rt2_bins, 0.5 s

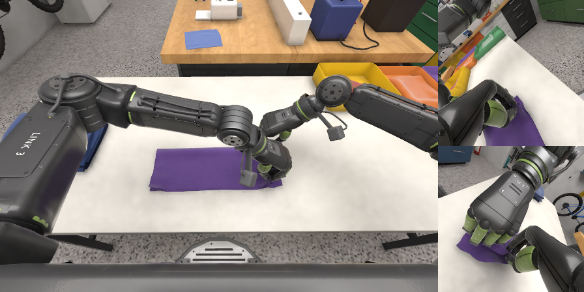R 414 -154 47, 0 -1 -100, -1 100 -1, 0, tips 15 44 122, 21 58 126, 4 55 125, -12 51 121, -27 53 109. L 319 -140 41, 0 -1 -100, -1 100 -1, 0, tips 16 -44 122, 21 -57 125, 4 -55 124, -13 -52 122, -28 -54 110. Base. Head 0 55. Camera 94 -2 510, 57 0 -82, 0 -100 0

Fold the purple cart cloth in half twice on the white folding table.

0 127 128 134 128 128 128 255 128 128 128 128 128 128 128 128 128 128 128 128 128 128 128 128 127 135 128 128 128 255 128 126 128 128 129 128 128 128 128 128 128 128 128 129 128 128 128 128 128 128
